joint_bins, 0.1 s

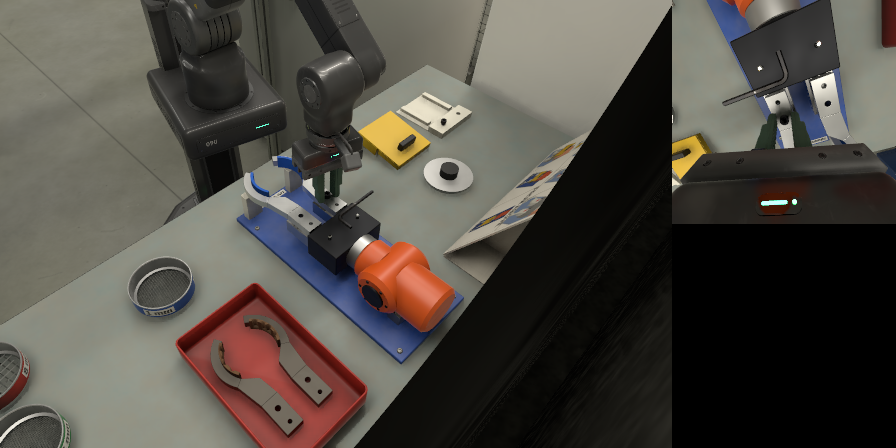R joints -12 37 92 0 50 -168, 531 30 97, 0 0 -100, -1 -100 0, 20. Torso joints 436. Base. Camera 1059 -277 723, -55 34 -76, 51 86 2

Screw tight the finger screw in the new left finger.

128 128 128 128 128 129 37 128 128 128 128
